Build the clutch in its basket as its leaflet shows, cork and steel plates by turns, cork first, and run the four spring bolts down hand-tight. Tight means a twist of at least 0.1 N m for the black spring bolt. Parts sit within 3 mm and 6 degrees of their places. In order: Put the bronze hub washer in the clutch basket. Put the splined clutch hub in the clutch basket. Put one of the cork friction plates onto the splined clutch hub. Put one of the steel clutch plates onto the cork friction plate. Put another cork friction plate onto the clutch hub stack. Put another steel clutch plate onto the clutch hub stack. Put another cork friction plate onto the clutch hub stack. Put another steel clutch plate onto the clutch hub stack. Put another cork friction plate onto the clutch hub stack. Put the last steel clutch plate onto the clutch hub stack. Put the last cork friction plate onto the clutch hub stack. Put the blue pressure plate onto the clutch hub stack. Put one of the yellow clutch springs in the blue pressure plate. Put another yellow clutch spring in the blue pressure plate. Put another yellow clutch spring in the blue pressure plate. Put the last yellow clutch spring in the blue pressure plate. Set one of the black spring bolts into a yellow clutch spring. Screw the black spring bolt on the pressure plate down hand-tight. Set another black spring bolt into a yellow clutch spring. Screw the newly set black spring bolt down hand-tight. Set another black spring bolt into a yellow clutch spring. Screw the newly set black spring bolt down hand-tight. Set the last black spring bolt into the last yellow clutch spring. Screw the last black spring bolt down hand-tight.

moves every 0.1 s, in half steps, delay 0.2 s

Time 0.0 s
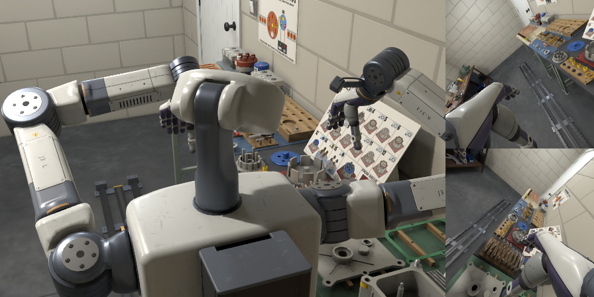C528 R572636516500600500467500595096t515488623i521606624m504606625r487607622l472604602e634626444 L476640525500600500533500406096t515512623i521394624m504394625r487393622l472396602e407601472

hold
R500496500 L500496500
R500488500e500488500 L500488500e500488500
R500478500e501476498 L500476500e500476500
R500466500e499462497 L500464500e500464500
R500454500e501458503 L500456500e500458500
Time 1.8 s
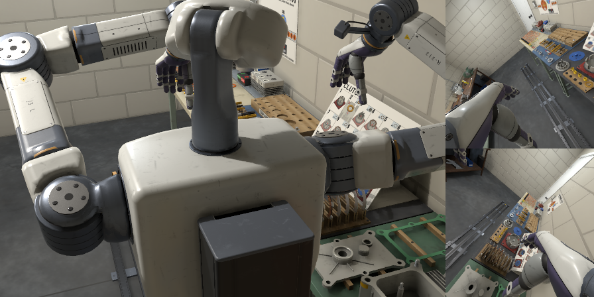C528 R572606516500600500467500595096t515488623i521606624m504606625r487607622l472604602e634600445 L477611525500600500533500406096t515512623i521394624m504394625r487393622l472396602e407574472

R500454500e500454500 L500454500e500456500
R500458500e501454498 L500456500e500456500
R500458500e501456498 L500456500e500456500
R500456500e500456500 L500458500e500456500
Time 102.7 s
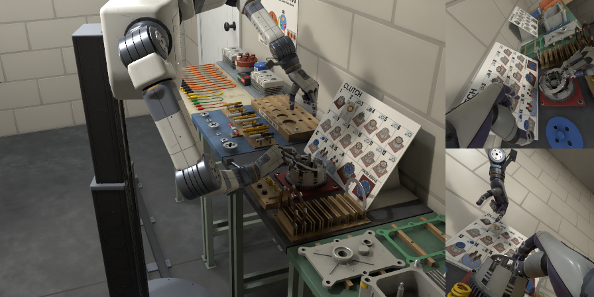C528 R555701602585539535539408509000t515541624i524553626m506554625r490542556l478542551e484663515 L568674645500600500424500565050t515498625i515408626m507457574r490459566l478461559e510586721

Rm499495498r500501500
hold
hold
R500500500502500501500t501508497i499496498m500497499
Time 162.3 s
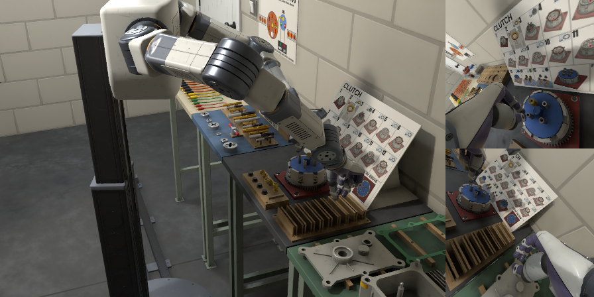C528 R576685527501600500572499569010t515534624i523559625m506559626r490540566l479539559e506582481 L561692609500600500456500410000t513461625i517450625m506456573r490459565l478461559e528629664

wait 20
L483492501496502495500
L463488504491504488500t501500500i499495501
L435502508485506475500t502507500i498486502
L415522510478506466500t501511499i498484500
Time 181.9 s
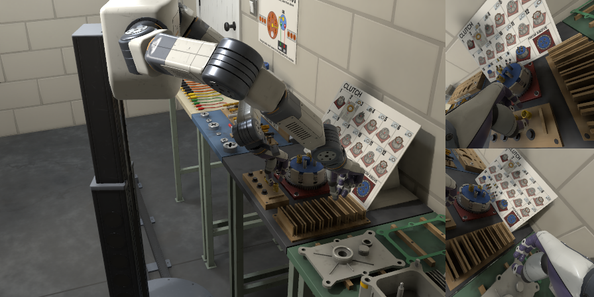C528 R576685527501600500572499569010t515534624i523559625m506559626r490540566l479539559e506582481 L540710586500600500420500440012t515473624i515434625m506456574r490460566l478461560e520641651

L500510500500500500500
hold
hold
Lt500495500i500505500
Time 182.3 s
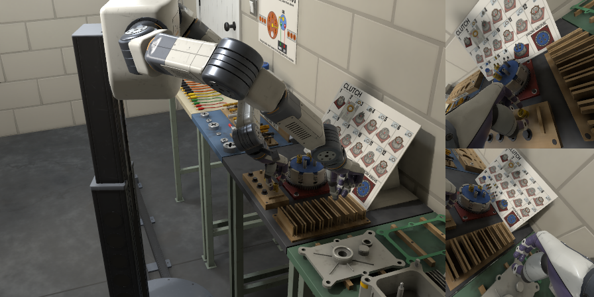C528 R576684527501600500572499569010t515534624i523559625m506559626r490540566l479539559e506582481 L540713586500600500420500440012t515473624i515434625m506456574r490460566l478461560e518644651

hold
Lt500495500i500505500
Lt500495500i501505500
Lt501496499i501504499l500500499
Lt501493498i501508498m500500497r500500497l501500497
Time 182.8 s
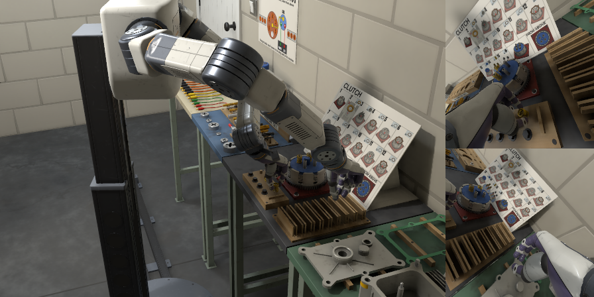C528 R576685527501600500572499569010t515534624i523559625m506559626r490540566l479539559e506582481 L540713586500600500420500440007t515469625i515438626m506456574r490460566l478461560e518644651

Li501507497
Lt500491498i501509498m500500497r500500497
Lm500500497r500500497l500500497
Lt501493499i501506499m500500497
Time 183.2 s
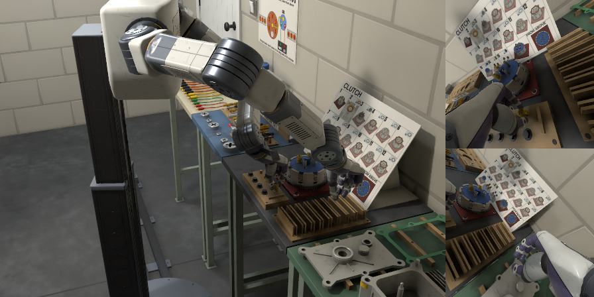C528 R576685527501600500572499569010t515534624i523559625m506559626r490540566l479539559e506582481 L540713586500600500420500440005t515468625i516439626m506456572r490460564l479461558e518644651

Lt501494498i501505498m500500497r500500497
Lr500499498l500499499
Lt501494498
Lr499499500
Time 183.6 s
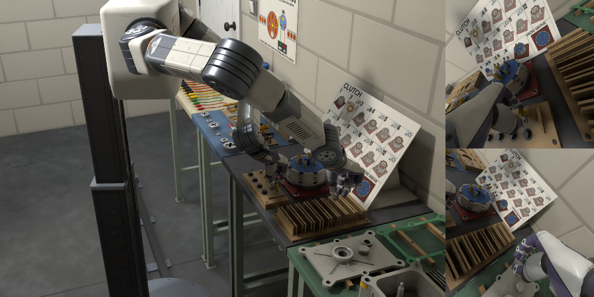C528 R576684527501600500572499569010t515534624i523559625m506559626r490540566l479539559e506582481 L540713586500600500420500440005t515468625i516439626m506456569r490460561l479461555e518644651

hold
hold
L500494500
L500488500
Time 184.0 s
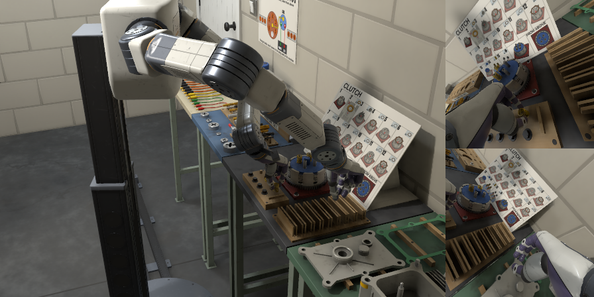C528 R576685527501600500572499569010t515534624i523559625m506559626r490540566l479539559e506582481 L540713586500600500420500440005t515468624i516439625m506456568r490459560l479460554e518644651

L503476499
L504464500500498500500
L515446509500492500500
L529430517500484500500
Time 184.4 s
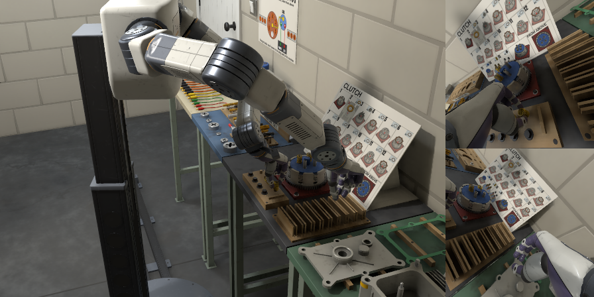C528 R576685527501600500572499569010t515534624i523559625m506559626r490540566l479539559e506582481 L540711586500600500420500440005t515468624i516439625m506456568r490459560l478460554e519643651

L553426529500474500500e524466514
L569430536500468500500e525464513
L581440544502464501500e523466512
L586450547502464501500e527458509
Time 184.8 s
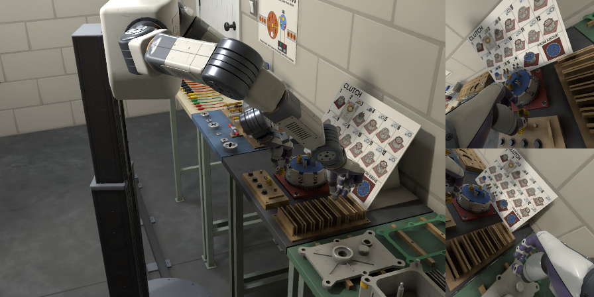C528 R576684527501600500572499569010t515534624i523559625m506559626r490540566l479539559e506582481 L546698589500600500426500432005t515468624i516439625m506456568r490459560l478460554e522639654

L590468549500464500500t502494499e528452507
L590484549500466500500e522462502
L571510537500474500500e508484495
L548526524500486500500
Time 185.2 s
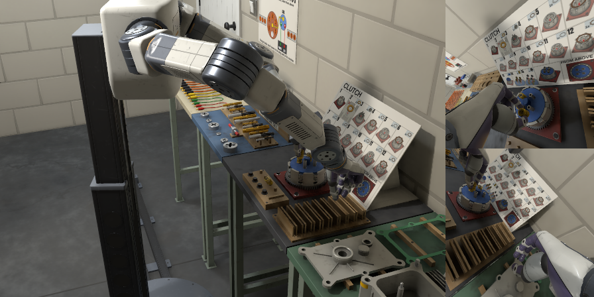C528 R576684527501600500572499569010t515534624i523559625m506559626r490540566l479539559e506582481 L562688598500600500445500416005t515468624i516439625m506456568r490459560l478460554e528631656

L522524511
L507512504501498498500
hold
hold
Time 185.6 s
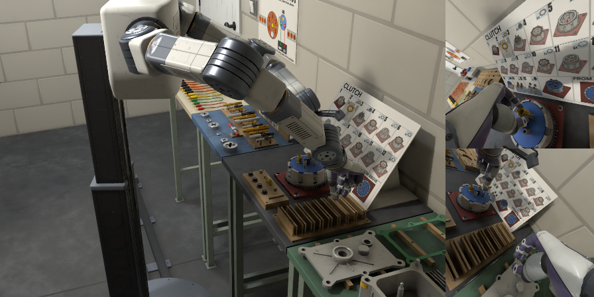C528 R576685527501600500572499569010t515534624i523559625m506559626r490540566l479539559e506582481 L573691603499600500456500410005t516468625i516439625m506456568r490459560l478460554e528629655

hold
L499500502
L499502502497500501500
L497504501
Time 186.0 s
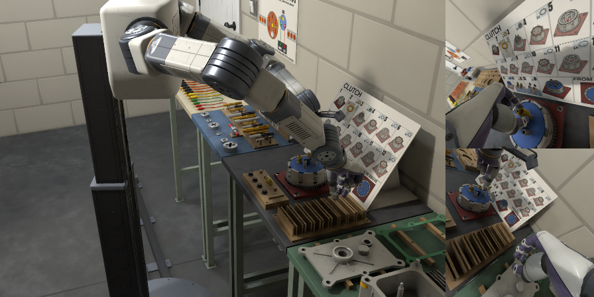C528 R576685527501600500572499569010t515534624i523559625m506559626r490540566l479539559e506582481 L573692604500600500456500410005t516468625i516439625m506456568r490459560l478460554e528629655

L497506501495500501500
L497514501
L499522502
L498528499
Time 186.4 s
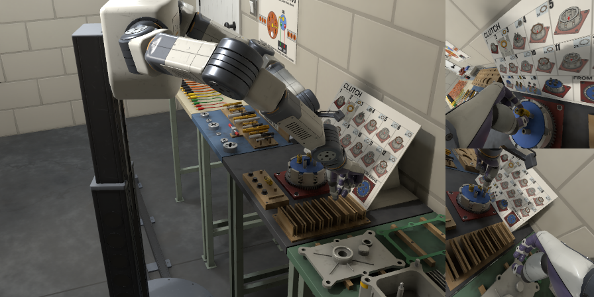C528 R576685527501600500572499569010t515534624i523559625m506559626r490540566l479539559e506582481 L573693604499600498456498410005t516468625i516439625m506456568r490459560l478460554e528630656

L500530500
L500526500
L500520500
L500512500
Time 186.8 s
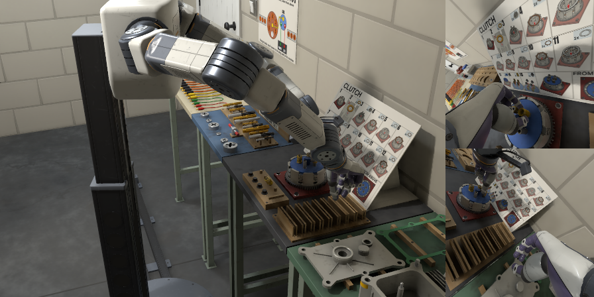C528 R576685527501600500572499569010t515534624i523559625m506559626r490540566l479539559e506582481 L573698604499600497456497410005t516468625i516439625m506456568r490459560l478460554e527632655

hold
hold
hold
L500500500500502500500t500497499i500503499
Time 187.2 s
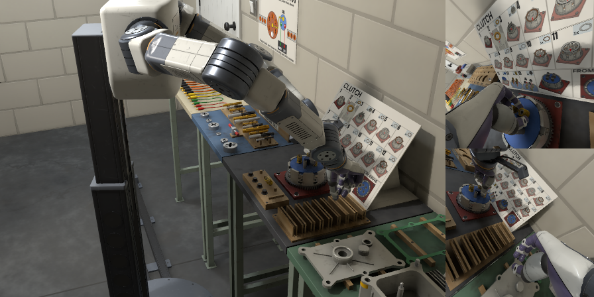C528 R576684527501600500572499569010t515534624i523559625m506559626r490540566l479539559e506582481 L573700604499600497456497410005t516468625i516439625m506456568r490459560l478460554e526633655

L500498500t500501500i500501500
L500494500t500502500i500498500
L500486500t500504500i500496500
L498470499i500496500
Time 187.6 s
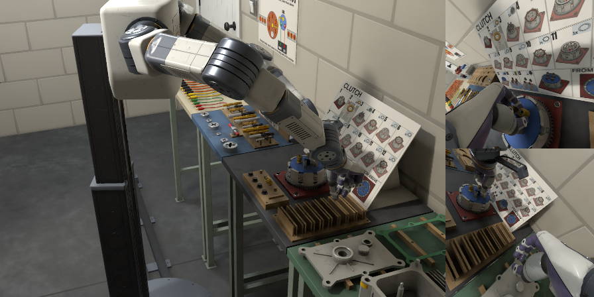C528 R576685527501600500572499569010t515534624i523559625m506559626r490540566l479539559e506582481 L573700604499600497456497410007t515469625i516439626m506456568r490459560l478460554e526633655

L494456499502504501500t500501500i499498500m500500501r500500501l500500501
L484458495505516499500t500501500i499498500m500500502r500500502l500500502e513478517
L473468491509532496500m500500505l500500503
L462480489515544495500m500500505r500500502l500500502
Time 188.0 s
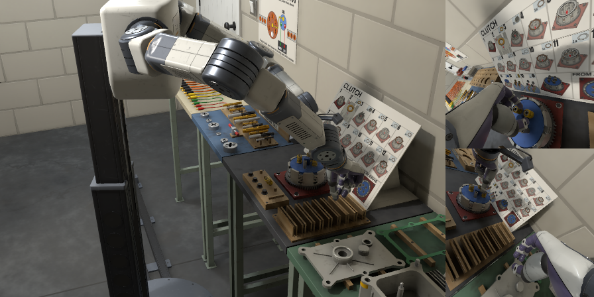C528 R576685527501600500572499569010t515534624i523559625m506559626r490540566l479539559e506582481 L572694604499600498454498411011t515472625i515435625m506456568r490459561l478460555e527631656

L458486489516548493500m500501503r500500502l500500502
L456494488516550493500m500500502r500500502
L454500487515552495500r500500502
L454502487516552496500l501500501e507484509
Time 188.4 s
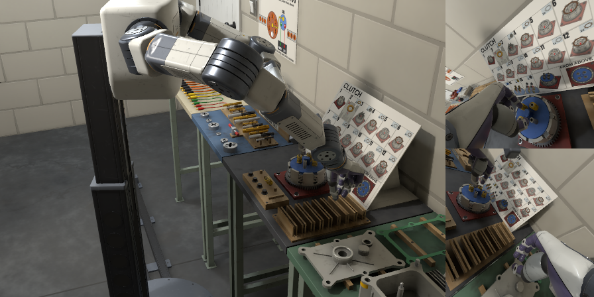C528 R576685527501600500572499569010t515534624i523559625m506559626r490540566l479539559e506582481 L565690602504600507430508429012t515473625i515434626m507457573r490459563l478460558e529628660

L454504487516550496500r500500501e509480505
L454508487516550493500r500501501e508482502
L454510487516552493500l500501501
L455512490516552493500r500501501
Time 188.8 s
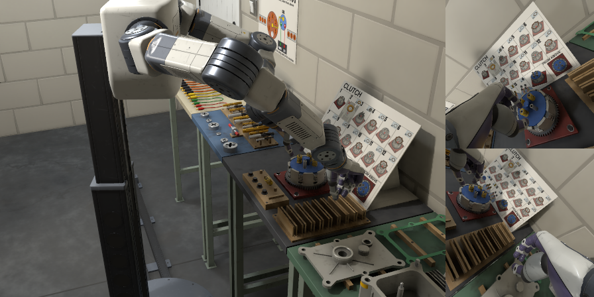C528 R576684527501600500572499569010t515534624i523559625m506559626r490540566l479539559e506582481 L556690600512598515411517459012t515473625i515434626m507457574r490459565l479460559e530626662

L455512490515552495500
L455514490515552495500e507484497
L455516490516550496500e502496501
L457518491517550494500e493514512
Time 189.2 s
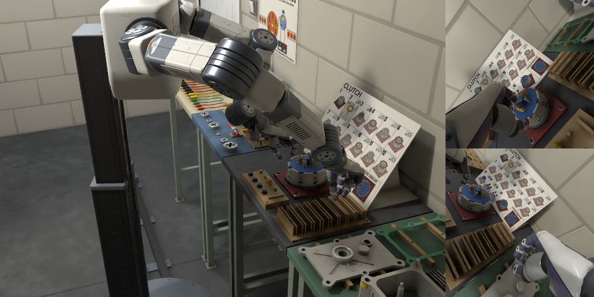C528 R576685527501600500572499569010t515534624i523559625m506559626r490540566l479539559e506582481 L547692598523595519403524495012t515473625i515434626m507457574r490460566l478461560e531623662

L457520491516552493500e486528524
L458522492515552495500e484530530
L460524493515552495500e482532534
L462526494515552495500e480532537
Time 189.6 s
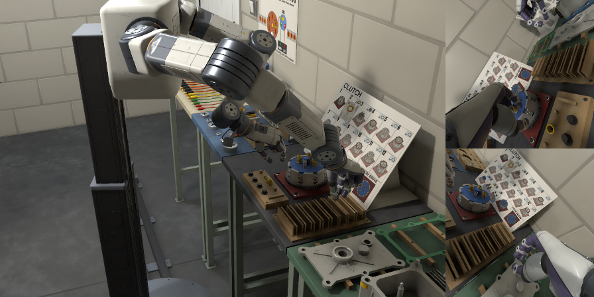C528 R576685527501600500572499569010t515534624i523559625m506559626r490540566l479539559e506582481 L539696596534592520409527531012t515473625i515434626m507457574r490460566l478461560e530625664

L464530495515548495500e477532538
L473534495512538495500e476532532
L479536497508528495500e476532525
L491534499504516498500
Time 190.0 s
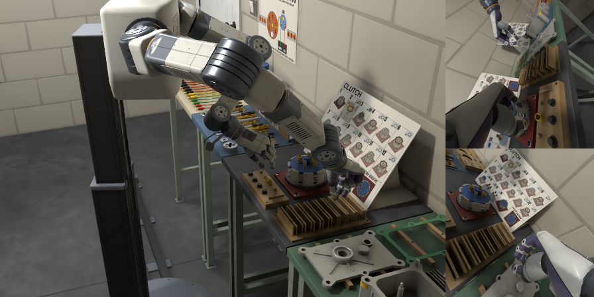C528 R576684527501600500572499569010t515534624i523559625m506559626r490540566l479539559e506582481 L532701594543588517426524563012t515473625i515434626m507457574r490460566l478461560e527631671

L497530501
L502518501
hold
hold
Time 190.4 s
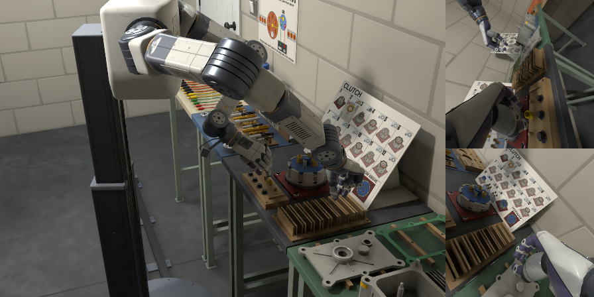C528 R576684527501600500572499569010t515534624i523559625m506559626r490540566l479539559e506582481 L530707594546587515433524570012t515473625i515434626m507457574r490460566l478461560e523636674

hold
L503504499
L507508500500498500500
L510514499
L511518502
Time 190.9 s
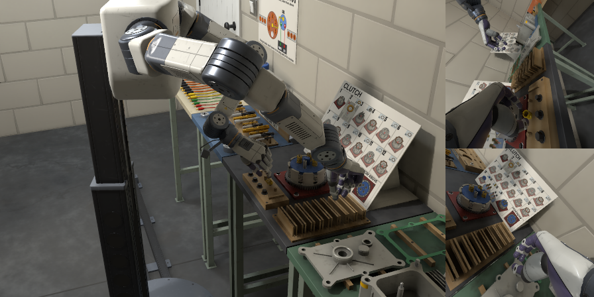C528 R576684527501600500572499569010t515534624i523559625m506559626r490540566l479539559e506582481 L531708594546587515433524570012t515473625i515434626m507457574r490460566l478461560e523636674

L511520502502500501500
L510518503
L506512501
hold
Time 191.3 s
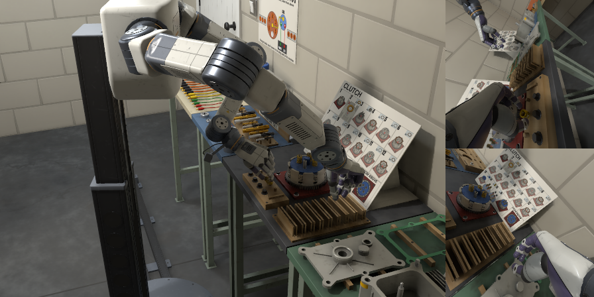C528 R576685527501600500572499569010t515534624i523559625m506559626r490540566l479539559e506582481 L533712594546587516432523570012t515473625i515434626m507457574r490460566l478461560e522637674

hold
Lt500494500i501506500
hold
Lt500494500
Lt500499500
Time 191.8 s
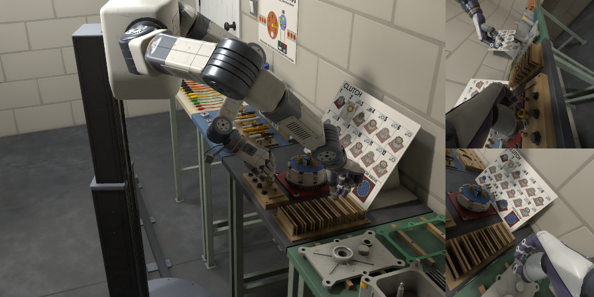C528 R576685527501600500572499569010t515534624i523559625m506559626r490540566l479539559e506582481 L533713594546588516432523570011t515472625i515435626m507457574r490460566l478461560e522638674

Lt500495498i500506498m500500499r500500499l501500499
Lt500492497i501508497m500500497r500500497l501500497
hold
Lt501492498i501507498m500500497r500500497
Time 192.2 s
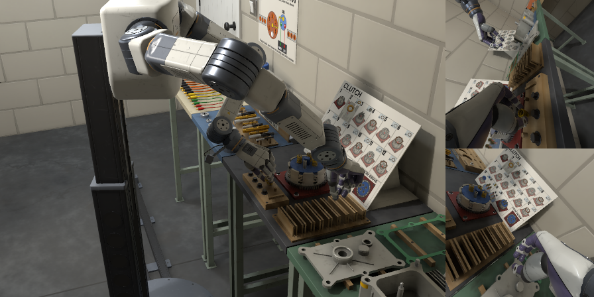C528 R576685527501600500572499569010t515534624i523559625m506559626r490540566l479539559e506582481 L533713594546588516432523570006t515468625i516438626m507456574r490460566l478461559e522638674

Lt501493499i500506499m500500497r500500497l501500498
Lt501495499i500504499m500500497l500500498
Lm500500497r500499498l500499498
hold
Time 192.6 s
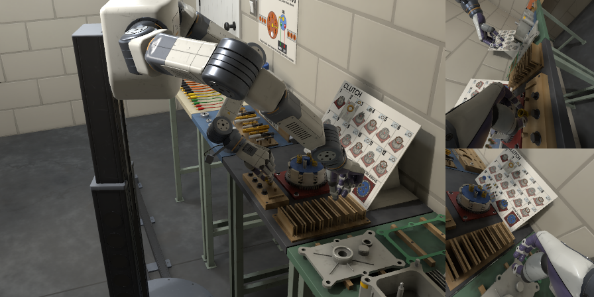C528 R576685527501600500572499569010t515534624i523559625m506559626r490540566l479539559e506582481 L534713594546588516432523570005t515467624i515439625m507456570r490460562l479461556e522638674

hold
hold
L500496500
L498490499
L498478499
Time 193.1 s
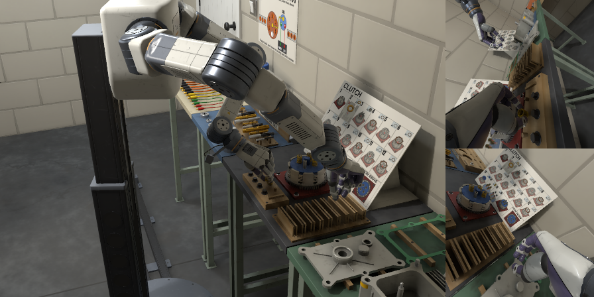C528 R576685527501600500572499569010t515534624i523559625m506559626r490540566l479539559e506582481 L534713594546588516432523570005t515468624i515439625m507456567r490459560l479460554e522638674

L500468500e511482504
L512456503497496505500e515470514
L529448506493494512500e517460526
R500500500 L548446510486488520500e518452541
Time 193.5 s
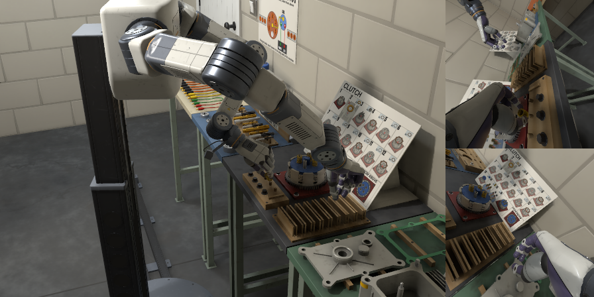C528 R576685527501600500572499569010t515534624i523559625m506559626r490540566l479539559e506582481 L533708594546588516432523570005t515468624i515439625m507456567r490459560l479460554e523636674

L557446513482484526500e515446549
L564448515480482530500e512446551
L566450514479484532500e508446549
L568456515479484532500e506448545
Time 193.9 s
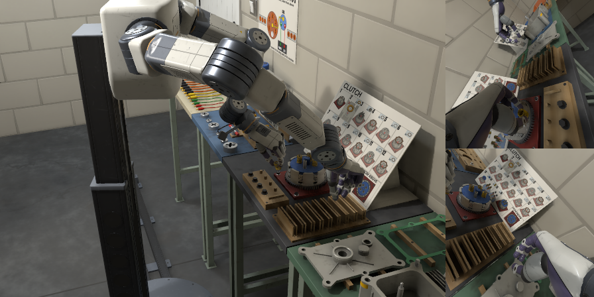C528 R576684527501600500572499569010t515534624i523559625m506559626r490540566l479539559e506582481 L542698596531595510423519561005t515468624i515439625m507456567r490459560l479460554e526627681

L571460517481482533500
L573472518482482531500
L571488517482484526500
L556508512487490518500
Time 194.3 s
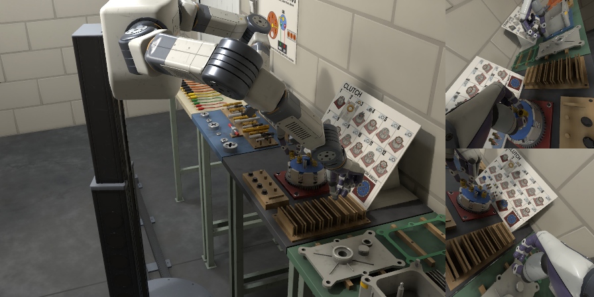C528 R576684527501600500572499569010t515534624i523559625m506559626r490540566l479539559e506582481 L555690599509600499414508550005t515467624i515439625m507456567r490459560l479460554e527617690

L534522509492494509500
L514518504
L504508500
L500502500500500500500
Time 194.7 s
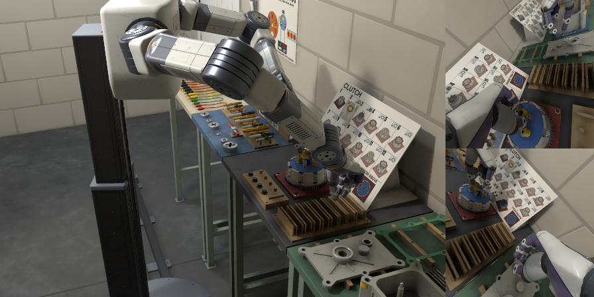C528 R576685527500600500572499569010t515534624i523559625m506559626r490540566l479539559e506582481 L564691601498600492410502543005t515467624i515439625m507456567r490459560l479460554e527615692

L498502499
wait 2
L500502500501500503500
L499508497502500504500t502495499m500500501e505494491
L501516498502500504500e505496491
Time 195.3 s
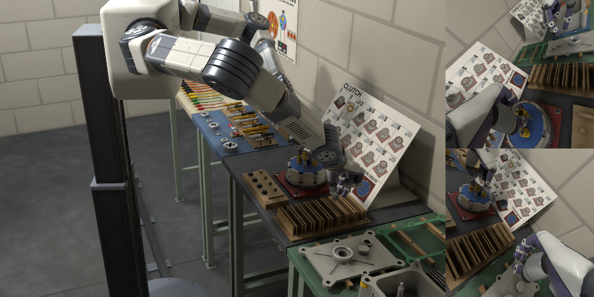C528 R576684527501600500572499569010t515534624i523559625m506559626r490540566l479539559e506582481 L564692600498600492410502543005t515467624i515439625m507456567r490459560l479460554e527616692

L500526500501500503500
L500532500
L498532499
L500526500
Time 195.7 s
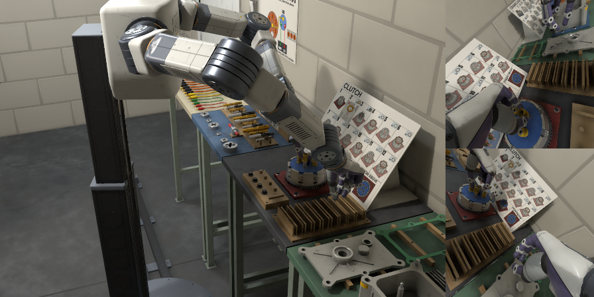C528 R576685527501600500572499569010t515534624i523559625m506559626r490540566l479539559e506582481 L564695600495600493410499543005t516468625i515439625m507456568r490459560l479460554e528616691

L500518500
hold
hold
L500502500
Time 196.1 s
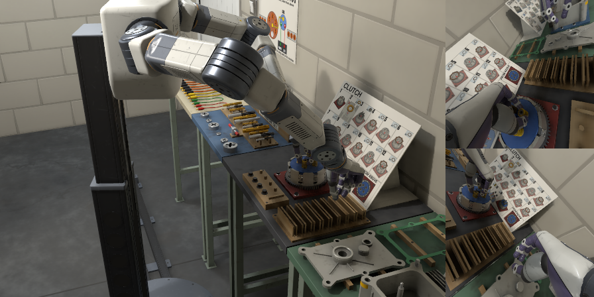C528 R576684527501600500572499569010t515534624i523559625m506559626r490540566l479539559e506582481 L564700600495600492410499543005t516467625i515439625m507456568r490459560l479460554e527619690

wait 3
L500500500500502500500t500498499i500502499
Lt500501500i500501500
L500498500t500502500i500498500
L500492500500498500500t500504500i500496500
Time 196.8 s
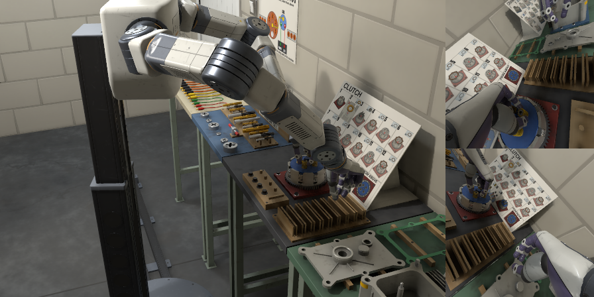C528 R576684527501600500572499569010t515534624i523559625m506559626r490540566l479539559e506582481 L564700600495600492410499544005t516468624i515439625m507456568r490459560l479460554e527619690

L495472501500496500500
L484454504502492501500t500502500i500498500r500500501l500500501e505474512
L456458511504478500500m500500502r500500502l500500502e497492512
L426478519504462500500r500500504l501501503e488520509
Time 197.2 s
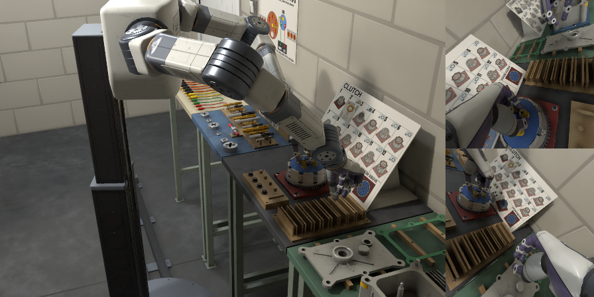C528 R576685527500600500572499569010t515534624i523559625m506559626r490540566l479539559e506582481 L564697600495600492410499543011t516472624i516435625m507456568r490459560l479460554e527618690

L405504523505450499500t499500500m499499503r500500504l501501503e482546499
L402522523505446499500m499500502r500500502e481558484
L401536522507444500500m500500502r500500502l500500502e478570471
L403544522507444500500m500500502e473578463
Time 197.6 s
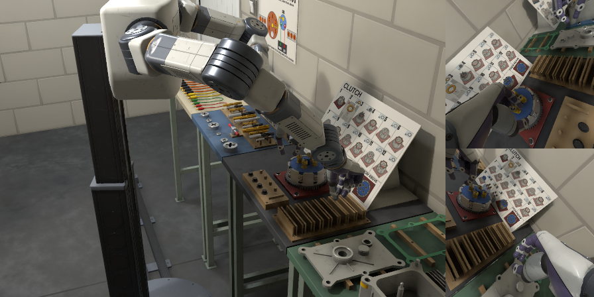C528 R576684527501600500572499569010t515534624i523559625m506559626r490540566l479539559e506582481 L549694604497600494402498518011t515472625i516435625m506456571r490460564l479461558e525621692

L403552522507444500500m500500502e467582457
L408554522507448500500m500500502e462580459
L423552517505464499500e465564470
L443544513503480499500
